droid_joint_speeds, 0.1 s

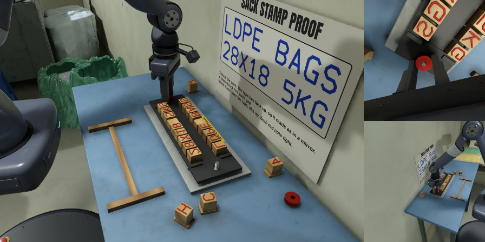R joints -19 42 93 0 46 47, 473 146 47, 0 0 -100, -46 -89 0, 28. Torso joints 480. Camera 387 -552 460, 15 80 -59, 98 -18 -1

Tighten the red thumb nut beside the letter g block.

[0.01, 0.00, 0.01, 0.00, 0.00, -0.68, 0.86, 0.000]
